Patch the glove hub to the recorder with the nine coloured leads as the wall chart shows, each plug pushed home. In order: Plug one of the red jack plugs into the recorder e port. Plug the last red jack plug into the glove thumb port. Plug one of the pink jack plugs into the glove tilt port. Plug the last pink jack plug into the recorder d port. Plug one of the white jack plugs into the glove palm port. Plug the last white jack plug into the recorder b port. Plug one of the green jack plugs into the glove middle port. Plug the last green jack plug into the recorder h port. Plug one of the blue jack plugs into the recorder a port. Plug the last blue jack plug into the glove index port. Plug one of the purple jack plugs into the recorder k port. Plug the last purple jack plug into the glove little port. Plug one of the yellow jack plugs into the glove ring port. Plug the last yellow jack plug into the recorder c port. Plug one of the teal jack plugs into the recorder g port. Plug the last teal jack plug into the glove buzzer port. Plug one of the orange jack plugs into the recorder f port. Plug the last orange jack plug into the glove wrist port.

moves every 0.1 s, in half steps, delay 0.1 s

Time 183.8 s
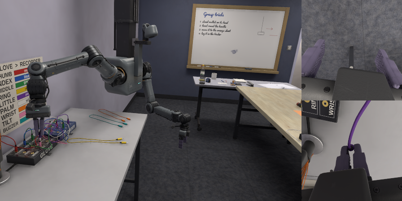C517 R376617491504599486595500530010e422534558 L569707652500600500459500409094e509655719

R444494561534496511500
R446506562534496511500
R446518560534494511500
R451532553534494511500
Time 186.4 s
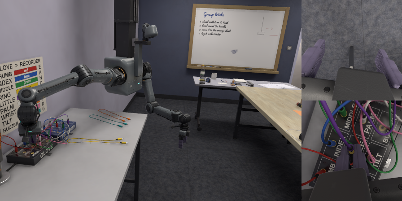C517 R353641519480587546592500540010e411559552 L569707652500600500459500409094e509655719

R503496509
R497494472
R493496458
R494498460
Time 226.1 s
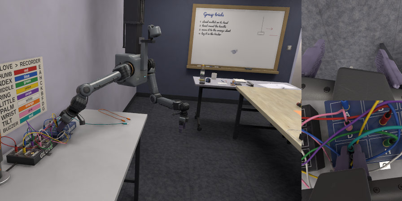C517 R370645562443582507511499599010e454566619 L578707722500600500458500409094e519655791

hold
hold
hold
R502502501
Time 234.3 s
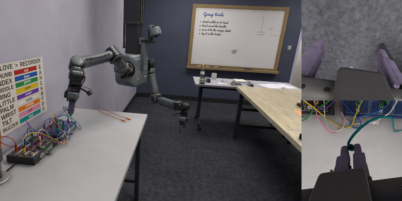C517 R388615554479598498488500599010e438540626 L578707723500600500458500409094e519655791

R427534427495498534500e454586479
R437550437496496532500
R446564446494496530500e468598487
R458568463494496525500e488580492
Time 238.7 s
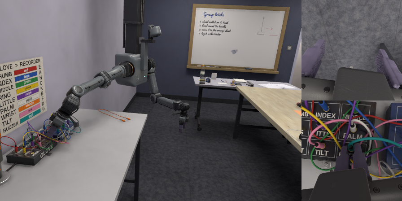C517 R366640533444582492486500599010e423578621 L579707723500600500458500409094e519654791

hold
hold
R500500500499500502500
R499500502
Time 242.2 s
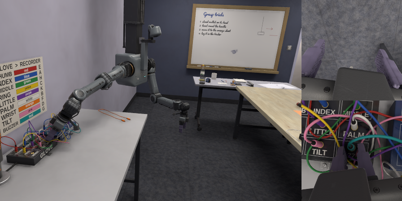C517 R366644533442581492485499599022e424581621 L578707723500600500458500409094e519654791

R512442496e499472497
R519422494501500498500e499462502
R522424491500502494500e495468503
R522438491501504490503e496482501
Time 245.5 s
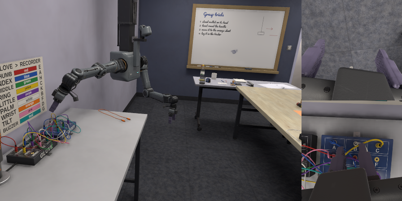C517 R354620579448585495488499599025e405572670 L559707772500600500458500409094e500655840

hold
R512504508500504494500e510478501
R528504516501508485500e526446498
R549504529501512477500e540418499
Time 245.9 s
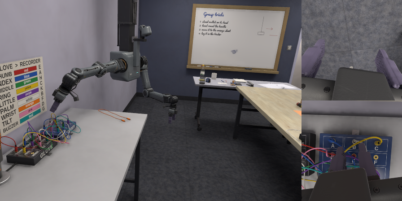C517 R355621580450586496490499599025e406570670 L559707772500600500458500409094e500655840

R566508543501516471503
R576510551502518469500
R580510552500520468505
R580512550500520468500
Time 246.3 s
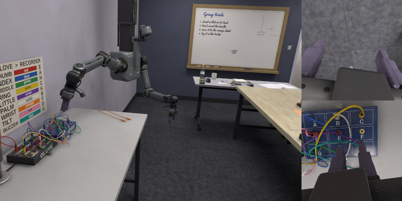C517 R368622589468595501500499600025e414551672 L559707772500600500458500409094e500655840

R582512551498518468506
R582512551497518470500
R583512549496518469500
R582514546496518469500
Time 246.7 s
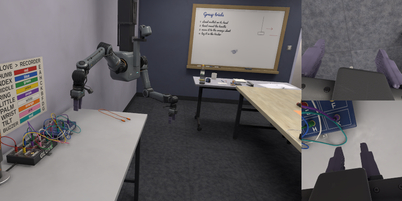C517 R389625601494600501517500599031e416535678 L559707772500600500458500409094e500655840

R580512546494518468500e485456531
R580512546492518468500e497462528
R580512546491518470500e509468522
R580514546491518470500e520474517
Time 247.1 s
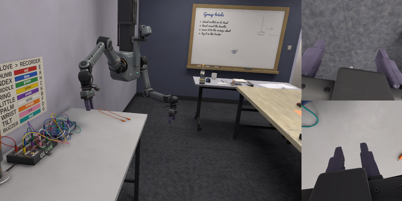C517 R407628611517598494530500595031e414525685 L559707772500600500458500409094e500655840

R580514546491518470500e530480512
R578516545489516471500e539486509
R578516543487516470500e547492503
R577518542487518470500e553500499
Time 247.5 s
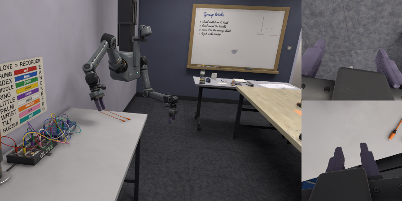C517 R424631621537591482543500590031e421520689 L559707772500600500458500409094e500655840

R575520542486518472500e557508494
R575522542484518473500e544510494
R573524539482518473500e513508494
R570530538482518473500
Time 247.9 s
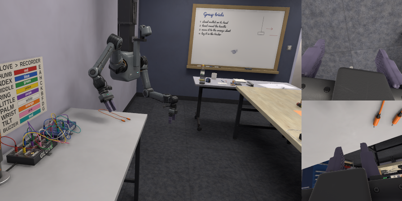C517 R439635629550580468554500584031e432521688 L559707772500600500458500409094e500655840

R564534536481516475500
R552536528482516477500e469542466
R538536519484516480500e480556460
R520530511487510487500e486550466
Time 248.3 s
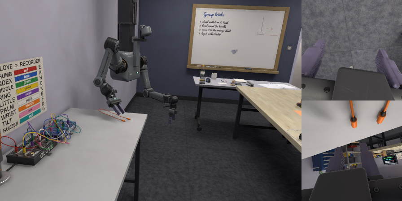C517 R454643637559562449566500575031e428526683 L559707772500600500458500409094e500655840

R507522504494504494500
R503510499
R501504498
hold
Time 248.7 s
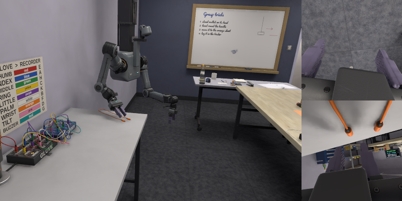C517 R456647638560557444568500573031e425534678 L559707772500600500458500409094e500655840

hold
R499508502500500500494
R499518502
R500526500500498500500
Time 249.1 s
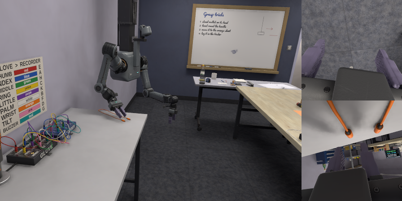C517 R456648638560557444568500573031e425535678 L559707772500600500458500409094e500655840

R502528501
R502522501500498500500
R500514500
R500506500
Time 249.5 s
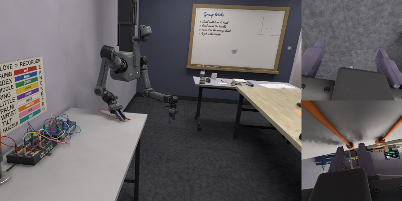C517 R456654638561557445567500574025e422540675 L559707772500600500458500409094e500655840

R500502500
hold
R500500500500500500474
hold
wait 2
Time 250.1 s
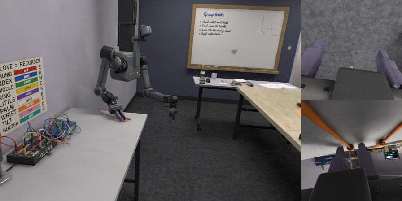C517 R456654638561557445567500574020e422541675 L559707772500600500458500409094e500655840

hold
hold
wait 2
R500492500502496501500
R498480499505492504500
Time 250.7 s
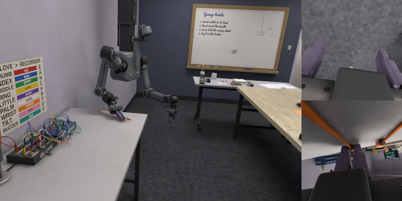C517 R456654638561557445567500574010e422541675 L559707772500600500458500409094e500655840

R492466499507486511500
R484456497511478516500
R477452494513472517500
R469452492513472519500
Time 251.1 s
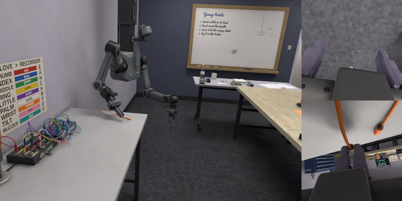C517 R454646638562566458556500583010e430532679 L559707772500600500458500409094e500655840

R463456490512472521500
R460458489510472520500
R456462485508472520500e508486513
R453464484508472522500e504492508
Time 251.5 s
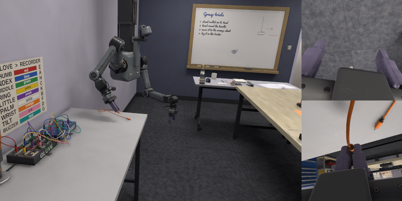C517 R445636636558578477537500593010e437525685 L559707772500600500458500409094e500655840

R451466484507472523500e505496504
R449468481505472523500
R448470480505472523500
R446472480503472522500
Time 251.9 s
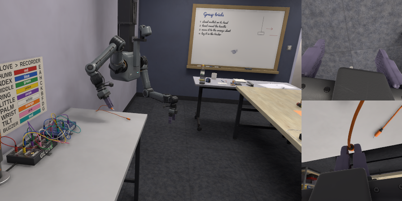C517 R434629632547588492516500599010e438524686 L559707772500600500458500409094e500655840

R444476479501472522500
R444476479501472523500
R442478479499472523500e486502497
R442480477499472523500e484498499
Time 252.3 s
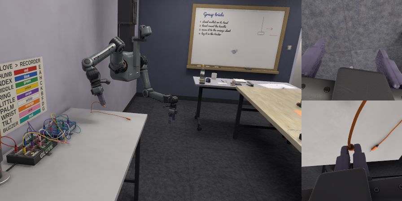C517 R421623627531595502494500600010e437526684 L559707772500600500458500409094e500655840

R441480476496472524500
R439480473494472523500
R439484473495472522500
R439486473492472523500
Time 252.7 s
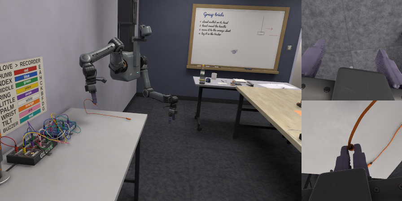C517 R410619623516599504475500597010e436527683 L559707772500600500458500409094e500655840

R440488472491472522500
R440490472491472522500
R438492471489472520500
R439494469489472520500
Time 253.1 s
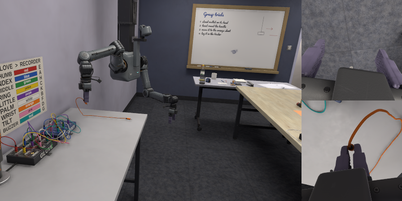C517 R394616616497600498452500588010e437532680 L559707772500600500458500409094e500655840

R437500468487472521500
R439504469485472520500
R441508470484472518500
R441512470484472516500
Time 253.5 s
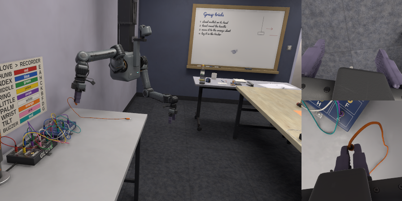C517 R381616609484598486434500575010e439538677 L559707772500600500458500409094e500655840

R444520471484472516500
R449528470482472515500e502532488
R456536473480472515500e501528490
R461542477479472514500
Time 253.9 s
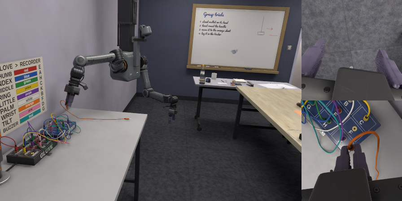C517 R369621602478593470420500559010e439546674 L559707772500600500458500409094e500655840

R470548482479472512500
R478552484480472510500e502544488
R487550489482478509500
R496542494487486506500
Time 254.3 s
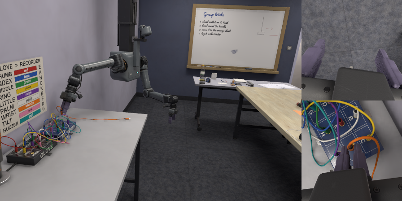C517 R362632598478585451409500541010e438554671 L559707772500600500458500409094e500655840

R499530497495492503500
R501518498
R500508500
R500502500
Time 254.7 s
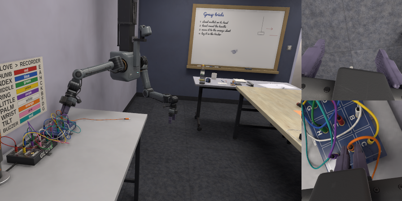C517 R362638597479582447407500536010e438558670 L559707772500600500458500409094e500655840

hold
hold
R500504500
R500508500
R500510500498500499500
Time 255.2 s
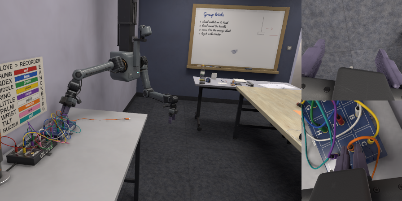C517 R362639597479582447407500536010e438558670 L559707772500600500458500409094e500655840

R502510501
R502512501
R500512500
R498512499
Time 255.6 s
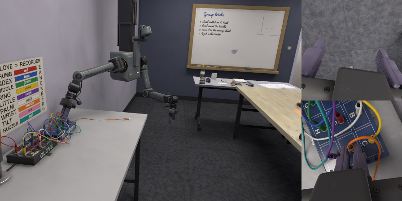C517 R362641597479582446407500536010e438559670 L559707772500600500458500409094e500655840

R502514501
R503516503503500499500
R504520506
R506522508505500497500
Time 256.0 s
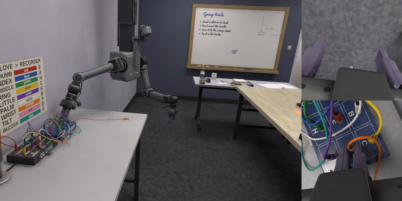C517 R362643597479582447407500536010e438560669 L559707772500600500458500409094e500655840

R508524509
R507524511
R508516509
hold
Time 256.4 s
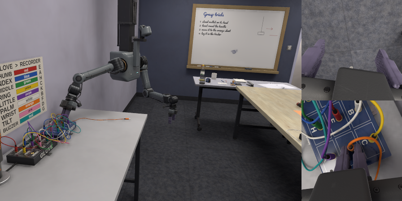C517 R362644598479582447407499536010e438561669 L559707771500600500458500409094e500655840

hold
R504510506503500497500
R503506503503500499512
hold
R503506503501500498500
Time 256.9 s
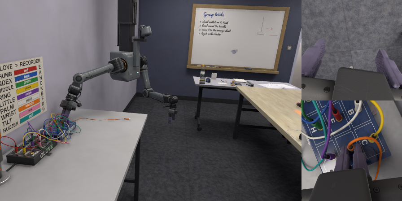C517 R362644598478582447407499536010e438561669 L559707772500600500458500409094e500655840

hold
R502502501
hold
R498496499
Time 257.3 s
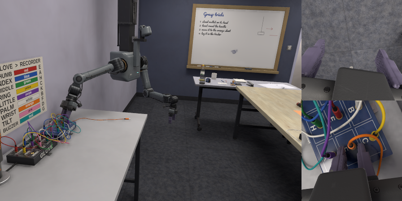C517 R363645598479582447407500536022e438561669 L559707772500600500458500409094e500655840

R500482500
R502464501499500502500
R505438497e513474506
R509418492500502500500e511462510
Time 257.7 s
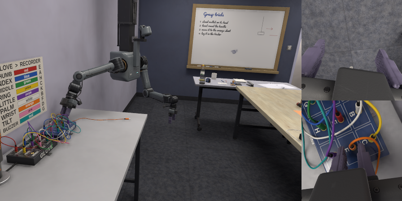C517 R363639598479582447407499536022e439560670 L559707772500600500458500409094e500655840

R515408482505510497500e509460511
R519410468508518496503e503462511
R519428462508520496500
R518450460508520496505
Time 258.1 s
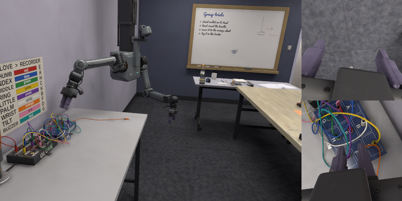C517 R366622594476584451410500543022e441551672 L559707772500600500458500409094e500655840

R513466466508516496500
R510474476505512497500
R504486487
R502496494501502498500
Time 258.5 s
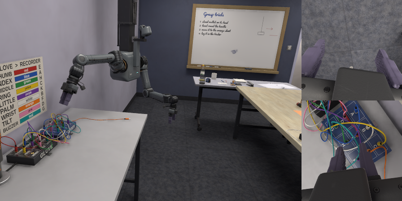C517 R369612586472587459416499554027e436548672 L559707772500600500458500409094e500655840

R500502500
hold
hold
hold
B502500499
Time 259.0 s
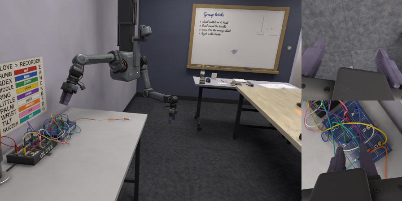C517 R369612586473587459416500555027e435548672 L559707772500600500458500409094e500655840

B506499497
B512498494
B519497490
B525496486
